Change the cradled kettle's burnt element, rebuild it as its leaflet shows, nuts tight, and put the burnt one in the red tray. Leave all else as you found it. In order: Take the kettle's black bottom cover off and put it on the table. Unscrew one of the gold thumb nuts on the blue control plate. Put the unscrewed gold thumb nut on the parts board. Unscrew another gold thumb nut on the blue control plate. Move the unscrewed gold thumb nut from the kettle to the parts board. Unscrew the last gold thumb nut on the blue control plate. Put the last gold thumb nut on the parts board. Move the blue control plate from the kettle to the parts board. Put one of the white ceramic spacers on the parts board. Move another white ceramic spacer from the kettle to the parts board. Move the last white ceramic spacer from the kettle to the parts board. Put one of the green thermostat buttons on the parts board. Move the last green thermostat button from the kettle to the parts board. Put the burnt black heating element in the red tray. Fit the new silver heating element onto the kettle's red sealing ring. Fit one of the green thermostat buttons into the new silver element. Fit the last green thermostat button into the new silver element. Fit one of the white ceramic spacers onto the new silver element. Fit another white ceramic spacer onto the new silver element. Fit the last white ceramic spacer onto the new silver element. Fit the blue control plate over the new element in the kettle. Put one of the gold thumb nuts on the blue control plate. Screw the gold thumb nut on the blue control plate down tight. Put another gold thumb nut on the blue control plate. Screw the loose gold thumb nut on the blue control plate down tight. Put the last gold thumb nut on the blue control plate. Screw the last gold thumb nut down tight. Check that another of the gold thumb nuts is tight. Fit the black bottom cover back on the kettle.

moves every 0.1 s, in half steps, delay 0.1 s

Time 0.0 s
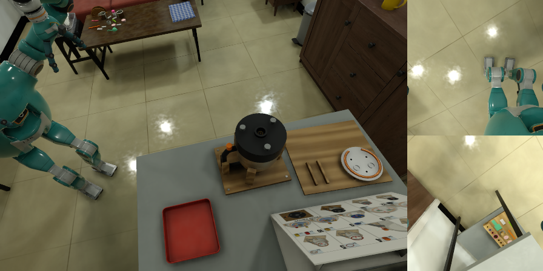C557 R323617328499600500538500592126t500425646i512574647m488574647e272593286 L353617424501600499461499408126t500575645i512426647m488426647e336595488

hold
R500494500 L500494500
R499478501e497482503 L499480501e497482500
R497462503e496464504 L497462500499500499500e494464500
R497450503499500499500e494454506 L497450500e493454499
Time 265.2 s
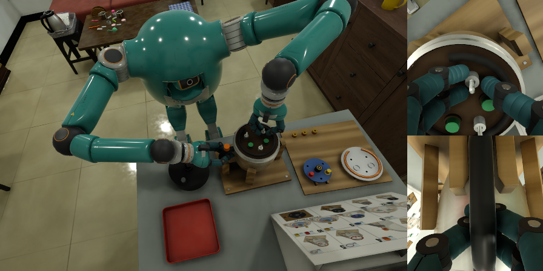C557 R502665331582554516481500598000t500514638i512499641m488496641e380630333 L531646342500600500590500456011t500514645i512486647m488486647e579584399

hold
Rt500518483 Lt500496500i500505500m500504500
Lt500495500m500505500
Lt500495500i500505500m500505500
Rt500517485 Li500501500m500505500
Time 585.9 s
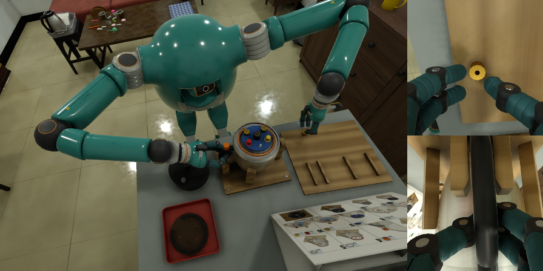C557 R499665331582554516481500598000t500504643i512511647m488505645e379615329 L581683367500600500500500400016t500517645i512484647m488484647e610604433

L499500499
hold
hold
L500514494
L502526490
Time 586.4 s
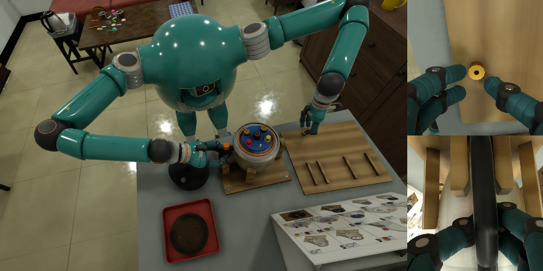C557 R499665331582554516481500598000t500504643i512511647m488505645e379615329 L581684366500600500500500400016t500517645i512484647m488484647e610603432

L501532493501498501500
L500532497
L499520499500500500500
hold
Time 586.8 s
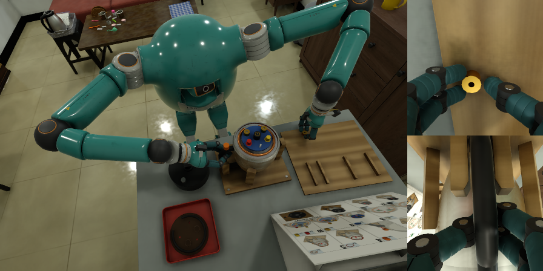C557 R499665331582554516481500598000t500504643i512511647m488505645e379615329 L581690366499600501501501400016t500517645i512484647m488484647e610603429

hold
Lt500497500i500505500m500504500
Lt500496500m500505500
Lt500496500i500506500m500505500
L500496500t500501501i500506500m500501500
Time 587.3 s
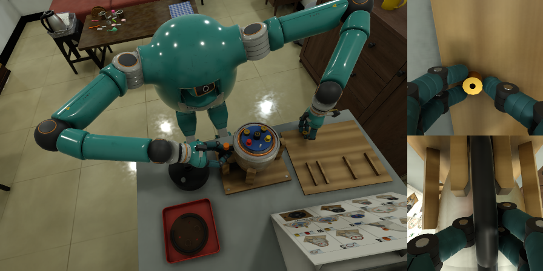C557 R499665331582554516481500598000t500504643i512511647m488505645e379615329 L581690365500600500501500400012t500515645i512486647m488486647e610603428

Rt500503498 L500492500t500498499i500503499m500502499
L497486500t500493497i500504498m500505498
L497482500t500489495i500505497m500507497
Rt500504499 L500478500t500492497i500504498m500505498
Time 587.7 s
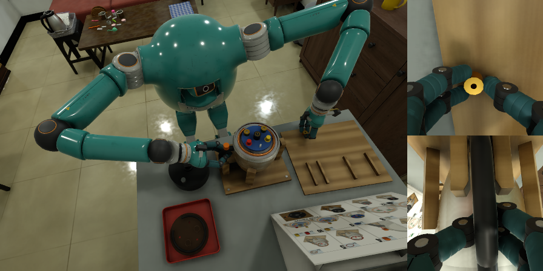C557 R499665331582554516481500598000t500503643i512510647m488505645e379615329 L581688366500600500501500400010t500515645i512489647m488487647e610603429

L500476500i500505498m500507498
L499484499t500493498
hold
Lt500492497i500506498
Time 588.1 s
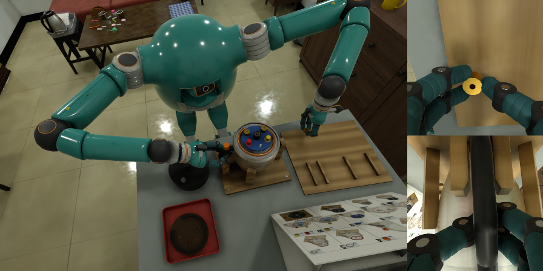C557 R499665331582554516481500598000t500504643i512511647m488505645e379615329 L581684366500600500501500400008t500514645i512489647m488488647e610603431

Lm500507497
L499494501
L499470499m500508497
L499440499
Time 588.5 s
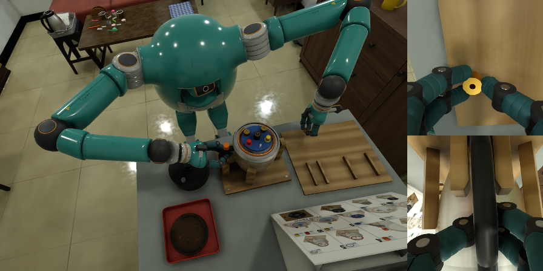C557 R499665331582554516481500598000t500504643i512511647m488505645e379615329 L581683366500600500501500400008t500513645i512489647m488488647e610603432

L500408500t500491496
L499386499500504500500i500507497m500508497e498502513
L496372496501516499500t500490496
L492370491501528499500
